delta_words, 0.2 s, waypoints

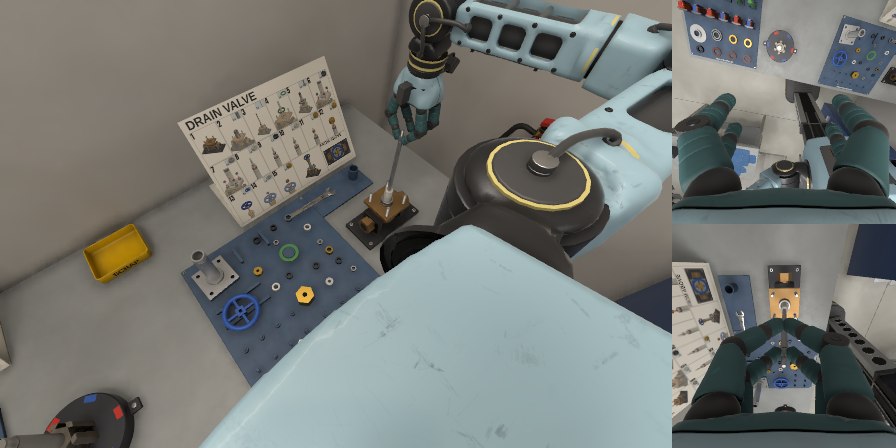R 145 432 488, -1 100 0, 64 0 -77, 0, tips 19 -7 131, 19 6 131, -19 9 131, -19 -9 131. L -418 87 -50, 0 100 0, 61 0 79, 100, tips 19 58 131, 19 -58 131, -19 -58 131, -19 58 131. Base. Head -52 58. Camera 728, 0 85 53, 100 0 0

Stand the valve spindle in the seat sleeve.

R down 6 away 1 cw 1 tipright 1t500502498i500496498m500489495r500511495 L near 1 tipaway 0 close 1t500500500i500500500m500500500r500500500 B500500500 E503499
